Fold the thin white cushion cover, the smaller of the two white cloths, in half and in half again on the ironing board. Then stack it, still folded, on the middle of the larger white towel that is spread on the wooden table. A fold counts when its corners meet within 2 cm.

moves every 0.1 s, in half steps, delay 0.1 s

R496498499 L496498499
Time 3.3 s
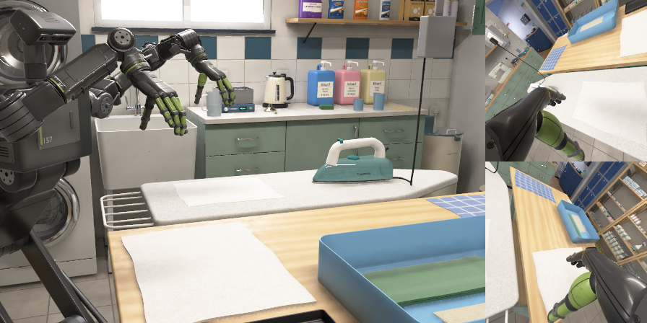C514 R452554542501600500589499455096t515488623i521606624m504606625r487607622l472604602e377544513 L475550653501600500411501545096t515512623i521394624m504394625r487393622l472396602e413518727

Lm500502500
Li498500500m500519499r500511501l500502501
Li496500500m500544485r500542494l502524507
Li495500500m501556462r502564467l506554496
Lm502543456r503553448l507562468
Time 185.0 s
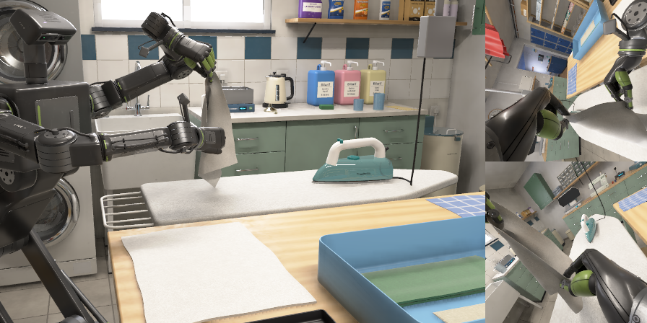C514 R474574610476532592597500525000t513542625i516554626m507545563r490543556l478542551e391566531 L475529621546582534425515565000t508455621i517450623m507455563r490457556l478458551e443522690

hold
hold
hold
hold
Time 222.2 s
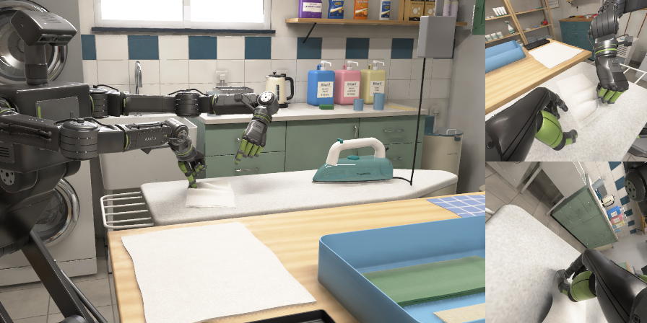C514 R462614626529596500502500600000t515537624i516554626m507544574r490540566l478539559e399563546 L497595638456590501502500600025t515481624i515425625m506456575r490460566l478461560e451558684

Rt500506500
Rt501506498
R498496500t502514495i502486495m500500498r500500498l501500499
R498486498501500504500t503522491i504479491m500500497r500500497l501500497 L494498499498500500500
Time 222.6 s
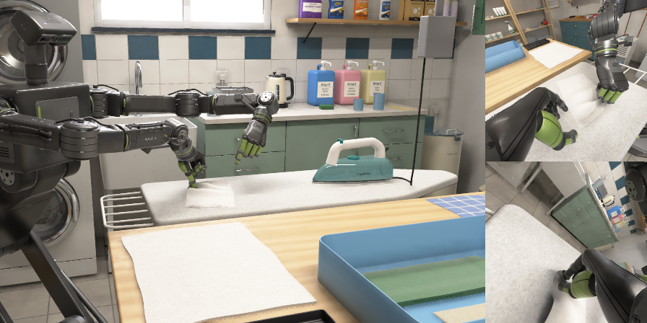C514 R462614626529596499502500600000t514537626i516552626m507544574r490540566l478539559e399563547 L497595638456590501502500600025t515481624i515425625m506456575r490460566l478461560e451558684

R498472498504500509500t503524490i504478490m500500497 L492500498496500501500
R499460496506498511500m500500497r500500497 L491502496
R500452490506498513500m500500497r500500497l501500498e502482509 L489504496496500501500
R501448484506500513500m500500497l501501498e503476507 L489504496495500503500
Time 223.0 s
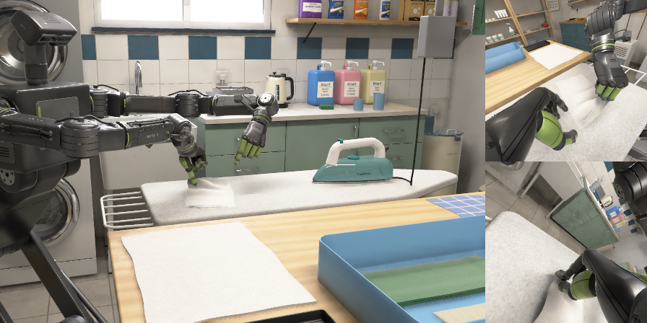C514 R462610625524597502501498600000t515537625i517550625m507544571r490540563l479539556e399562547 L497595638456590499502502600025t515481624i515425625m506456575r490460566l478461560e451558685

R502448480506500513500m500500497r500500497l500501498 L489506496495500503500
R501452476505500515500m500500497r500500497l500500498 L489506496495500503500
R501456472505498515500m500500497l500500498e502478509 L489504496496500501500
R502460468505498515500m500500497r500501498l500501498e504472509 L489504496496500501500
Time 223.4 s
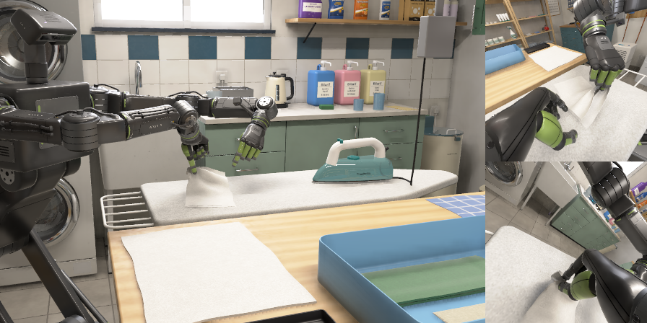C514 R463599621514599506502494600000t515537625i517550625m507544567r491540559l479540554e400557548 L495597637454588496502506600025t515481624i515425625m506456575r490460566l478461560e450560686

R503468464504500513500m500500497e502478509 L491504496495500503500
R502478468504500513500m500501498l500501499 L493502497495500503500
R501486476504500511500r499501499l500501499 L493500497496500501500
R498492487m500501499
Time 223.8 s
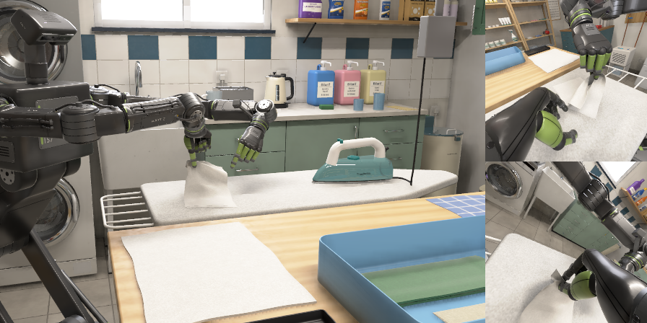C514 R463593614503600509502491600000t515537625i517550625m507544563r491541558l479541552e400553549 L494598636452587493502509600025t515481624i515425625m506456575r490460566l478461560e450562687

Rr499501499 L494498499
Rr500501499
R496498497500500500500r500502499
hold
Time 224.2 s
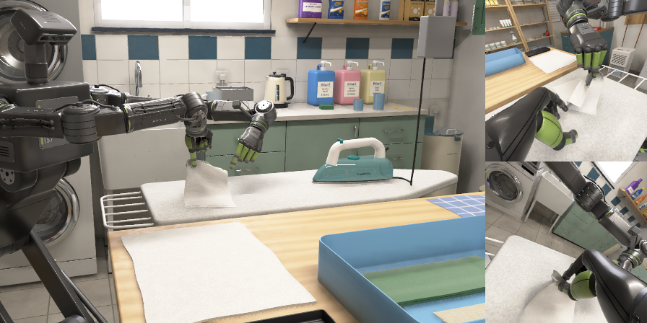C514 R464592613500599510502490599000t515537625i517550625m507545563r490542556l478542551e400553549 L494599636452587492502510599025t515481624i515425625m506456575r490460566l478461560e450562688

hold
hold
hold
hold
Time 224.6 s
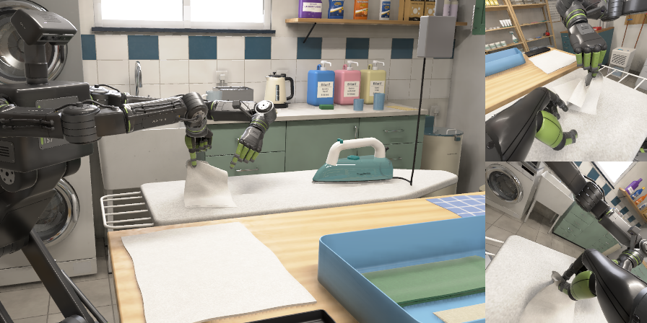C514 R464592613500599510502490599000t515537625i517550625m507545563r490543556l478542551e400553549 L494599636452587492501510599025t515481624i515425625m506456575r490460566l478461560e450562688

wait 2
L493496505493492495500t500499500i500501500
L488494510488484490500e479506569
L481492515484480487500e467506587
L477492514482478486500
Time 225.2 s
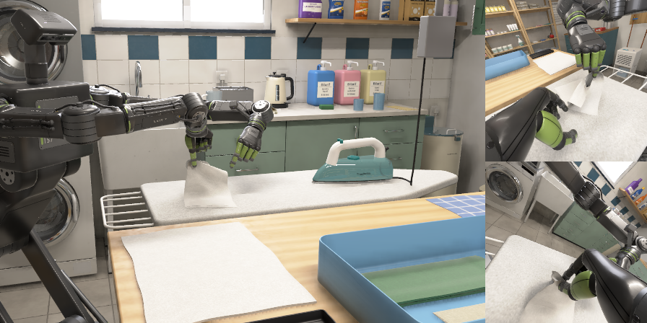C514 R464592613500599510502490599000t515537625i517550625m507545563r490543556l478542551e400553549 L493598637456589486496514599025t515481624i515425625m506456575r490460566l478461560e447563696

R496498499 L475492512480476486500
L476492510479476484500
L474494509479474484500
L472496507479474484500
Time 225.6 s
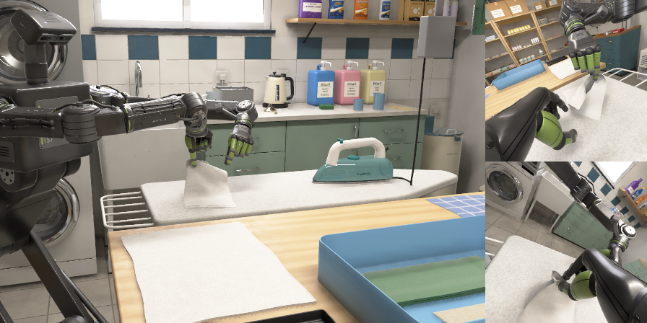C514 R464592613500599510502490599000t515537625i517550625m507545563r490543556l478542551e400553549 L489597639470589467483529594024t515480624i515426625m506456575r490460566l478461560e437564714

L471496503479474484500
L474498499479474484500
L474500497479474484500
L477500494481476484500
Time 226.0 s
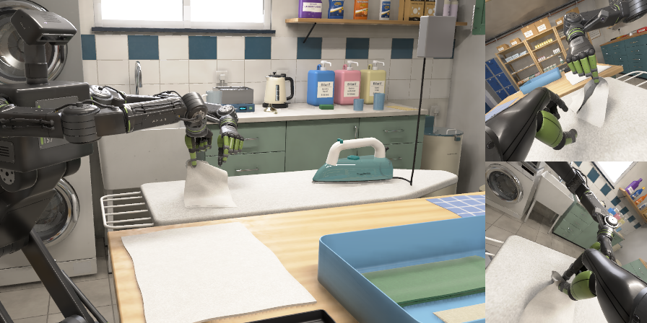C514 R464592613500599510502490599000t515537625i517550625m507545563r490543556l478542551e400553549 L484597639489585449470546583024t515480624i515426625m506456575r490460566l478461560e425563728

L483500493486482487500
L489498494491488492500
L493498495493492495500
L493500495494494497500
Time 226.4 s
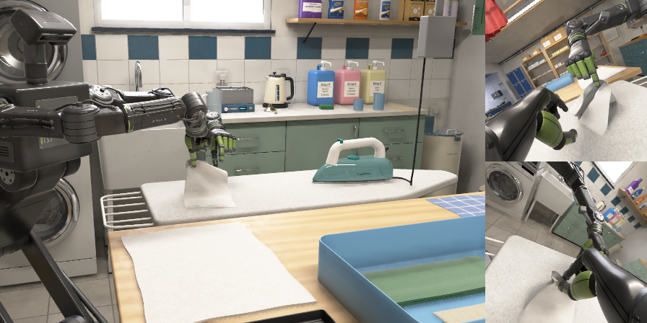C514 R464592613500599510502490599000t515537625i517550625m507545563r490543556l478542551e400553549 L482597637504580440463557573024t515480624i515426625m506456575r490460566l478461560e418560734

L491500494494496497500
L491498494495494495500
L493500497495494495500
L493500495495492495500
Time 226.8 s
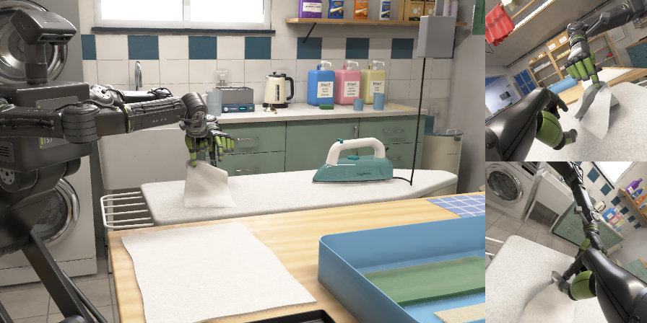C514 R464592613500599510502490599000t515537625i517550625m507545563r490543556l478542551e400553549 L481597636510577437462562569024t515480624i515426625m506456575r490460566l478461560e416560735

L492500490493490495500
L492500490491488492500
L491502494489488492500
L490500490488486490500
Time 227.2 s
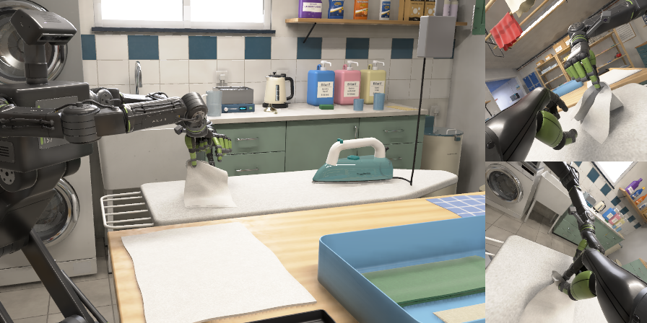C514 R464592613500599510502490599000t515537625i517550625m507545563r490543556l478542551e400553549 L480598635517573434460567563024t515480624i515426625m506456575r490460566l478461560e413566736

L490502486486482487500
L491502482488484490500e471574490
L494502480491488492500e484558487
L498498479495494495500e498534487
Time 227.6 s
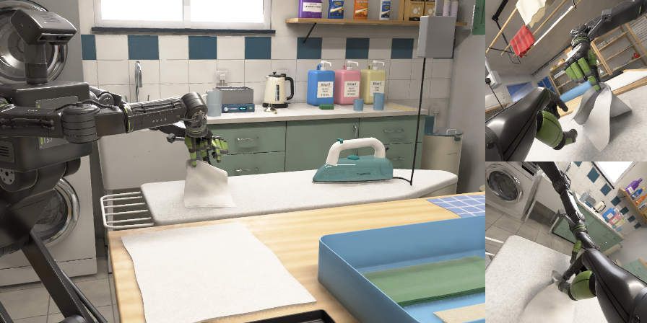C514 R464592613500599510502490599000t515537625i517550625m507545563r490543556l478542551e400553549 L479599632531565430459575552024t515480624i515426625m506456575r490460566l478461560e407580736

L500500478e508516489
L506498477e519506485
L515496474e526504483
L519494475
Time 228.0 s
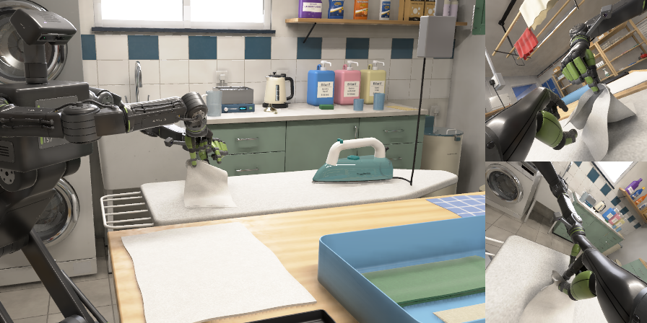C514 R464592613500599510502490599000t515537625i517550625m507545563r490543556l478542551e400553550 L480599628534562430459577549024t515480624i515426625m506456575r490460566l478461560e409584733

L516490479
L511486486
L503482493
L498486498
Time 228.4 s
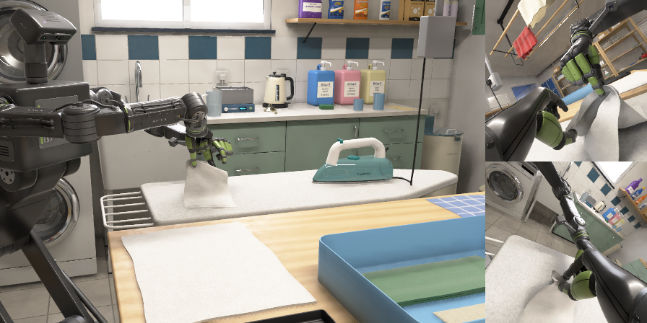C514 R464592613500599510502490599000t515537625i517550625m507545563r490543556l478542551e400553550 L484597623534562430459577549024t515480624i515426625m506456575r490460566l478461560e415583730

hold
hold
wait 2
Lt500496500i500504500
hold
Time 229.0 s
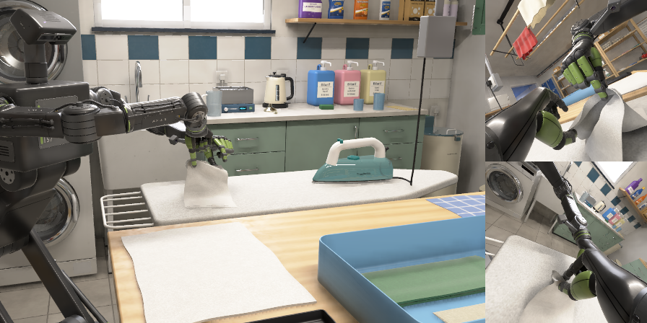C514 R464592613500599510502490599000t515537625i517550625m507545563r490543556l478542551e400553549 L484596623534563430459577549024t515480624i515426625m506456575r490460566l478461560e415582730

Li500504500
Lt500497500i500504500
Lt500497500i500504500
Li500504500
Lt499497500i499504500
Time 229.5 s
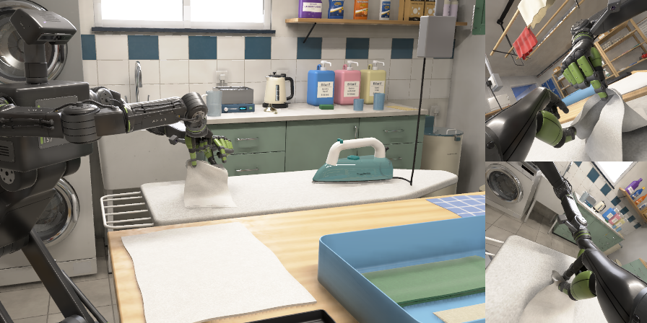C514 R464592613500599510502490599000t515537625i517550625m507545563r490543556l478542551e400553549 L484596623534562430459577549017t515476624i516431625m506457575r490460566l478461560e415582730

Lt499497500i499504500
Lt500497500i500505500
Lt500497500i500505500
Lt500497500i500505500
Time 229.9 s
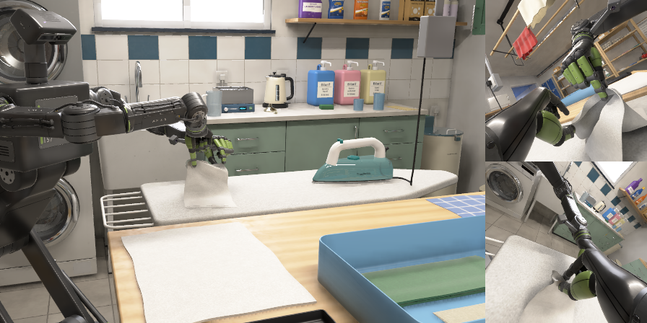C514 R464592613500599510502490599000t515537625i517550625m507545563r490543556l478542551e400553549 L484596623534562430459577549011t515472624i515436626m506457575r490460566l478461560e415582730

Lt500497500i500505500
Lt500497500i500506500
Lt500497500i501506500
Lt500496500i501506500
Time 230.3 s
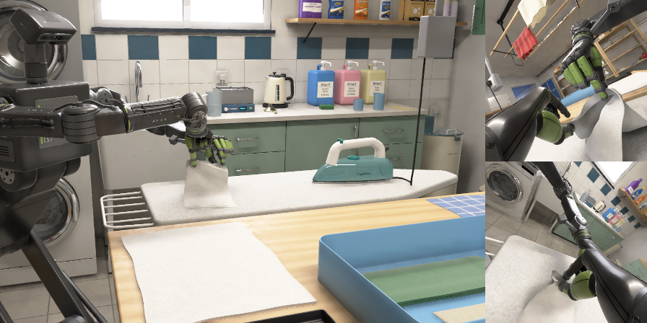C514 R464592613500599510502490599000t515537625i517550625m507545563r490543556l478542551e400553549 L484596623534562430459577549004t515469624i516442626m506456575r490460566l478461560e415582730

Lt500502500i501506499
Li501506499
Li501505499
hold
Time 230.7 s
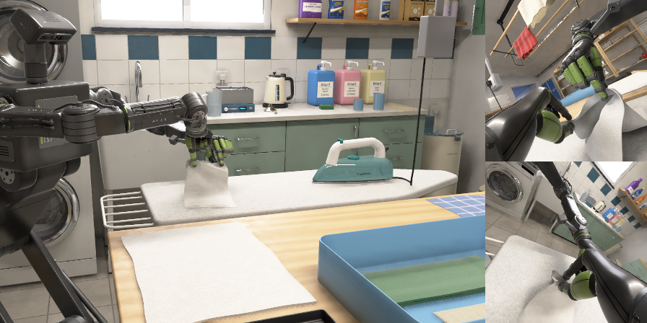C514 R464592613500599510502490599000t515537625i517550625m507545563r490543556l478542551e400553549 L484596623534562430459577549001t515468624i517449625m506456575r490460566l478461560e415582730

Lt500497500i500501500
Lt501490498i501507497m501500498r500500498l500500499
Lt500495500i500501499m501500500r499500500l501500500
Lt500496501i500501500
